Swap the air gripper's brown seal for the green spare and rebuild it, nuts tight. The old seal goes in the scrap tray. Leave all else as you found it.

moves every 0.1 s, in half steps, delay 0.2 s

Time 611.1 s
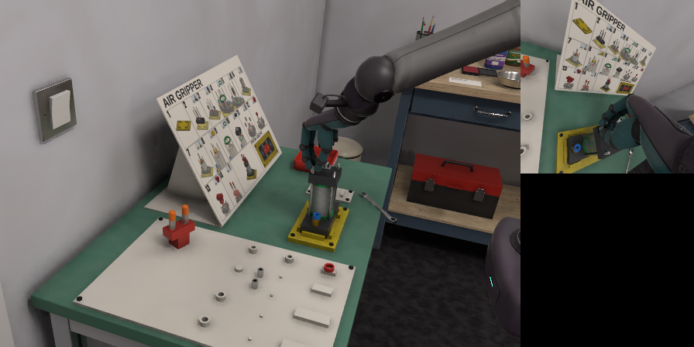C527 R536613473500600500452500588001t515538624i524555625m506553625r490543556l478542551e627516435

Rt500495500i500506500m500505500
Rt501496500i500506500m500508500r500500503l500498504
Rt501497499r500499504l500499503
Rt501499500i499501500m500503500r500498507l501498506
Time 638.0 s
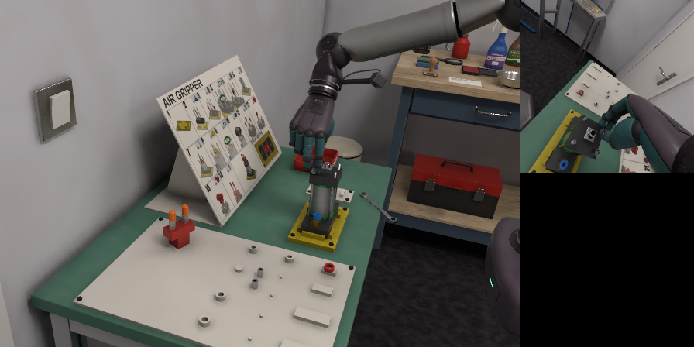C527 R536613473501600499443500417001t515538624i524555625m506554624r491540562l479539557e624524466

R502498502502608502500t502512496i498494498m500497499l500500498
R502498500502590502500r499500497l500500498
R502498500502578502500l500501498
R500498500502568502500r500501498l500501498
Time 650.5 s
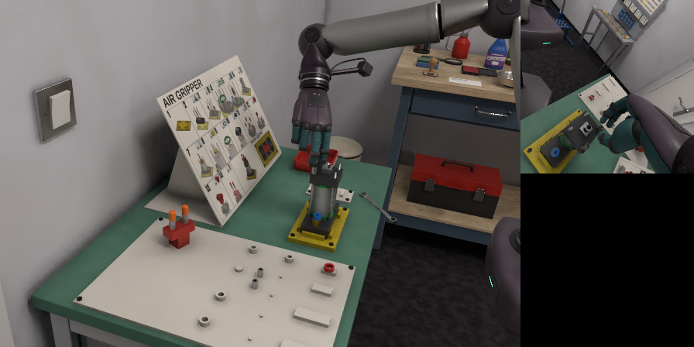C527 R536610473498600500515500401014t515532624i524561626m506561625r490540566l479539560e611536478

Rt500505500i499494500m500495500
R502504498502486498500
Rt500505500i500494500m500495500
Rt500505500i500499499m500501500
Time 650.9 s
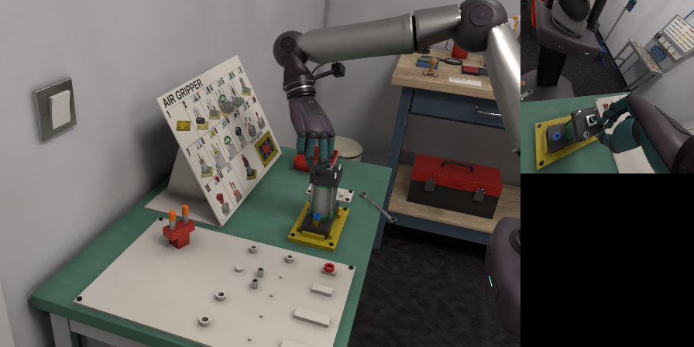C527 R536613473500600499542499409008t515535624i524558626m506558625r490540566l479539560e604540480

Rt500504500m500501500
Rt500502499i499496499m500498499
Rt500505498i499493499m500494498r500500498l500501498
Rt500506497i499492498m500493497r500500497l500500497
R502498500500514500500t500507498l501500497
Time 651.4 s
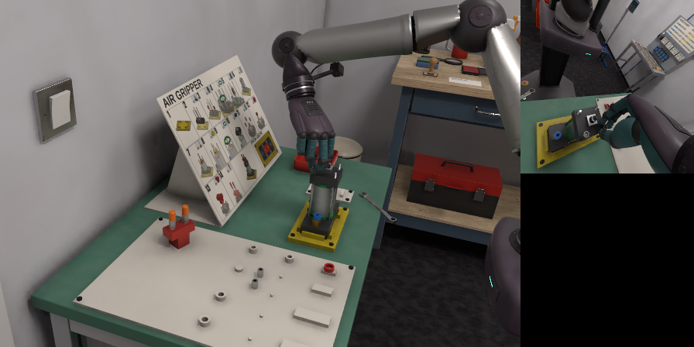C527 R536613473500600500543500410005t515538625i524557626m506559625r490540566l479539560e604540479

R502498502500554500500t501509497i498493498m499494498r500500497l501500497
R502498502500598502500t501510497r500500497
R504498502500630502500i498493498l500500498
R504498501500644502500i498492497r500500497l500500498
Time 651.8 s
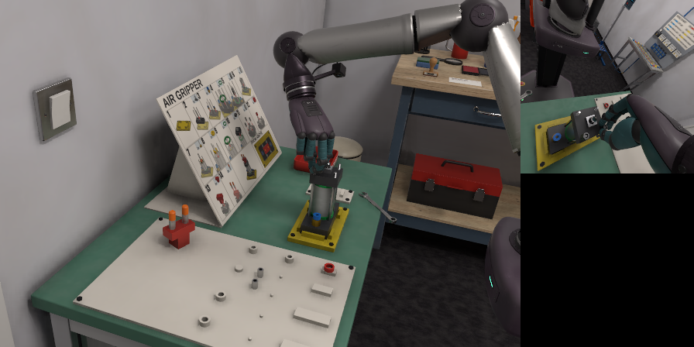C527 R536613473500600500529500404002t515539624i524555626m506557625r490540563l479539556e608538479

R502498500498648502500t502506498i499494498m500498499l500500498
R502498500498648502500r500500497l500501498
R502498500500642502500l500501498
R502500500500632500500i498496498r500501498
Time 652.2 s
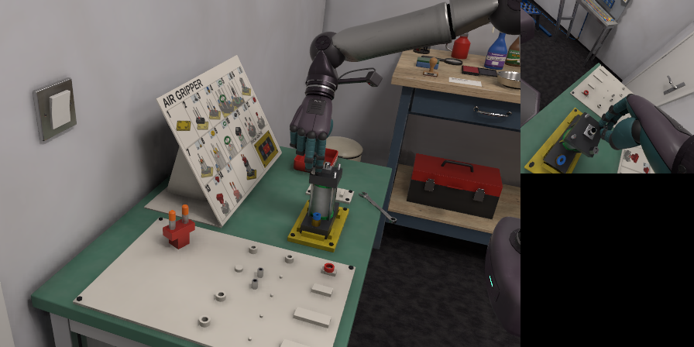C527 R536613473500600500454500411000t514539624i524554626m506555625r490540559l479539554e623526469

R502500500500618502500t503509497i498496498m500497499l500501499
R502498502500602502500l500501499
R504498502502586502500t506507498m500498499r499501499
R502498502502574502500m500497499l500501499
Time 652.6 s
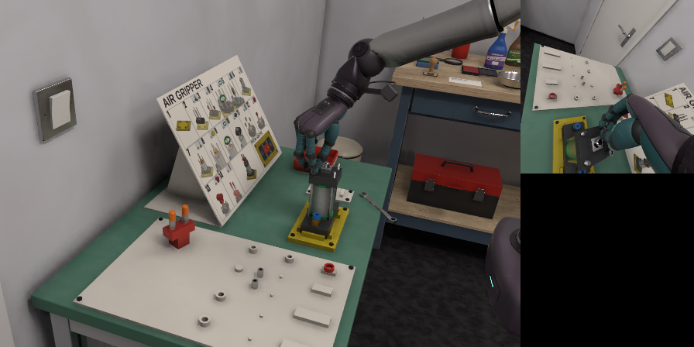C527 R536613473501600500407501462000t511540623i524553625m506555625r491541557l479541552e630518452

R502498502502564502500t506506498r499501499
R500498502500560502500r500502499
R502500502500558500500
R502498502500556500500
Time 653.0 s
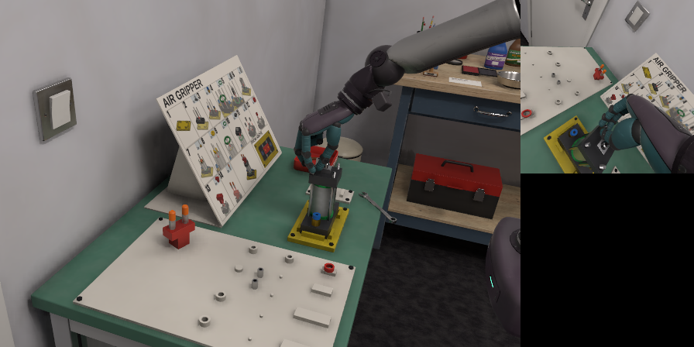C527 R537613473500600500400500503000t514540624i524554626m506554625r490542556l478542551e633516443

R502498502500556500500t502510497i498493498
R500498502500556500500t502511497
R500498502500556500500t502511496
R500498502502556500500
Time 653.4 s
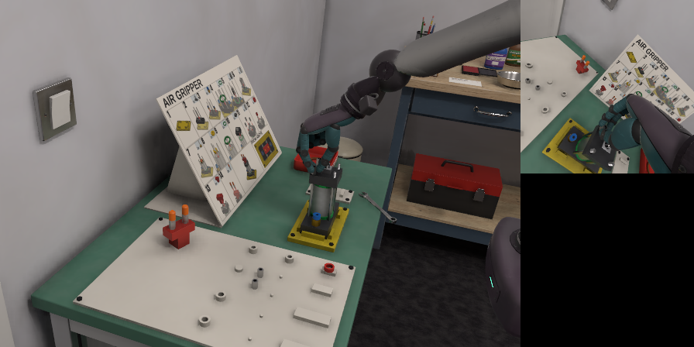C527 R537613473500600499406501533000t516539624i524555626m506554625r490543556l478542551e633515437

R500498502502556500500m500498499
R499498504502556500500
R499498504502558500500
R499498504502560500500
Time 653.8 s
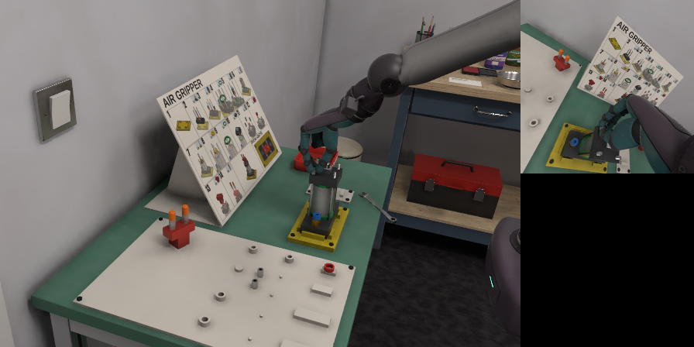C527 R537613472500600499420501560000t515539624i524554626m506554625r490543556l478542551e632515435

R499498504502564500500
R501498504502562500500t502507498i499496498m500499499
R501498504502546500500t500502500i500499500m500499500
Rt500499500i500502500m500502500
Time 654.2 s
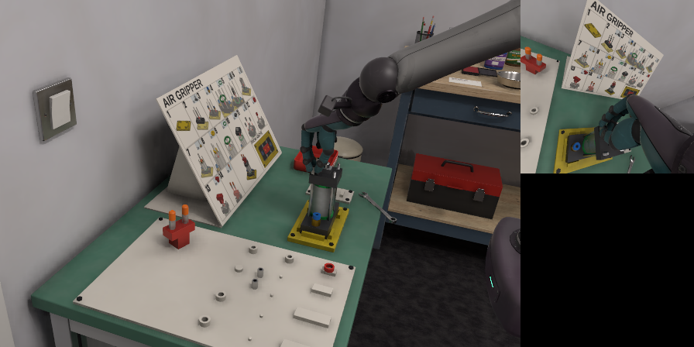C527 R536613472500600499444501583000t515539624i524554626m506554625r490543556l478542551e628516434

Rt500497500i500504500m500504500
Rt501496499i501509500m500507500r500499501l500500501
Rt501496500i500507500r500498504l500498504
Rt501496500i500504500m500504501r500499503l500499503
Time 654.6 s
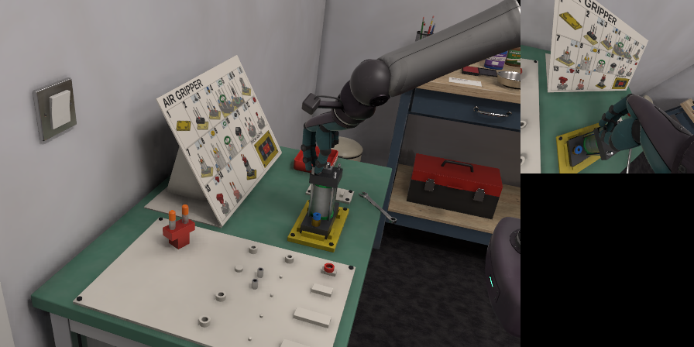C527 R536613473499600500457500590007t514534625i524556626m506556624r490543556l478542551e626516434

Rt500498500r500498506l501498505
Rt500501500l500500503
Rr500500504l500500503
Rr500501503l500500502
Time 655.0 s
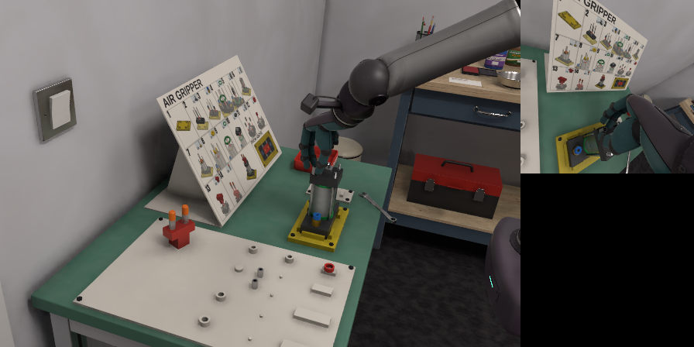C527 R536613473499600500457500590016t515531624i524562626m506561625r490541561l478540555e626516434

Rr500500502
Rr500500502
Rr500499501l501500501
hold
R502496500500494500500
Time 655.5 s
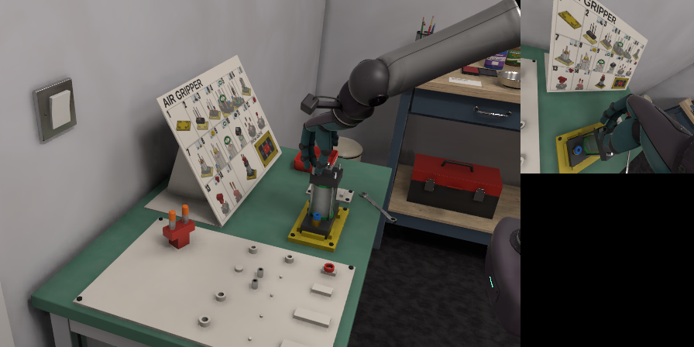C527 R536613473500600500457500590014t515532624i524562626m506561625r490540566l479540558e626516434

R502488500500480500500l500499501
R504480501500462498500
R504476502500442500500
R504478502498430500500
R504482502500422500500e539496509
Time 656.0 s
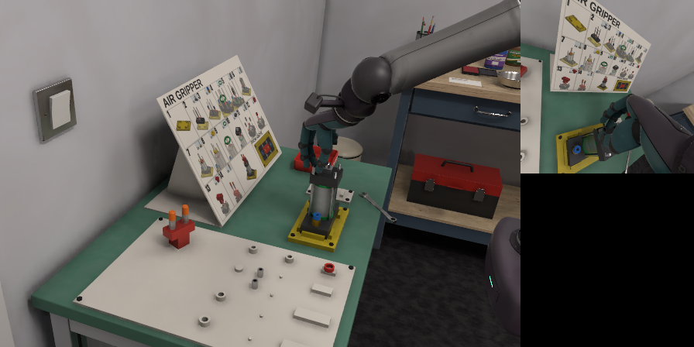C527 R536612473500600500446500584014t515532624i524562626m506561625r490540566l479539559e629516434

R504486502500422502500e530498514
R501490504502426502500
R501494504502430502500
R501496504502430502500
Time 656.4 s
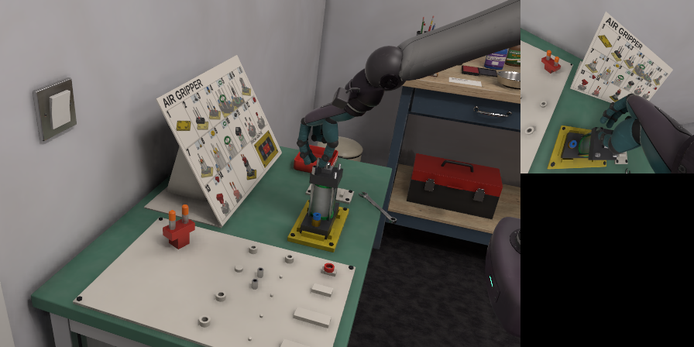C527 R537609473501600499417502555014t515532624i524562626m506561625r490540566l479539559e635515435

R499498504500426502500
R500496502500420502500
R500496502500414502500
R500496500499398504500
